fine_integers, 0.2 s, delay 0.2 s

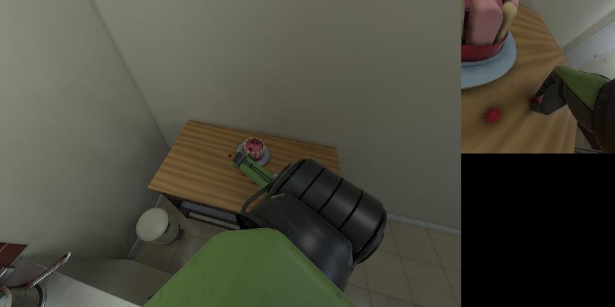R 267 -414 896, -16 13 -98, -61 -79 0, 6, tips 15 32 125, 15 62 127, 7 44 67, -10 41 59. Base. Camera 102 -49 1689, 42 -40 -82, -68 -73 0
26652,-41400,89626,-28975,9837,3012,551,1467,3232,12507,1515,6162,12667,688,4403,6683,-980,4150,5924,0,0,0

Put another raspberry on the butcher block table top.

26665,-41401,89466,-28975,9795,3029,710,1466,3055,12516,1513,6368,12679,677,4389,6740,-978,4152,5916,0,0,1
